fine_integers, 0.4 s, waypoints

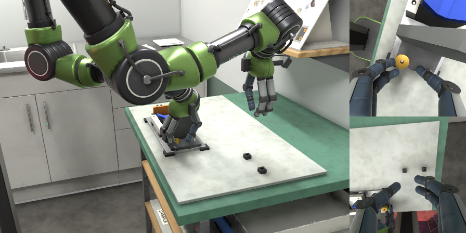R 588 -59 164, 0 0 -100, 2 -100 0, 27, tips 0 -23 145, 12 21 146, -12 22 146. L 417 53 51, -5 17 -98, 97 26 0, 35, tips 0 25 146, 12 -31 147, -12 -24 147. Base. Camera 149 -814 487, 26 89 -37, 96 -29 -3
58821,-5858,16365,-31399,-333,-4,2703,0,-2262,14533,1151,2118,14603,-1151,2183,14597,41744,5317,5107,-18222,-23810,-1568,3527,0,2489,14559,1152,-3119,14746,-1151,-2378,14655,0,0,0

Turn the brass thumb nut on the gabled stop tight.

58796,-5766,16388,-31409,-333,-6,2696,0,-2255,14528,1151,2128,14597,-1152,2127,14590,39020,7822,4995,-18256,-23784,-1630,3060,0,2471,14475,1152,-2125,14654,-1152,-2373,14642,6,4,2
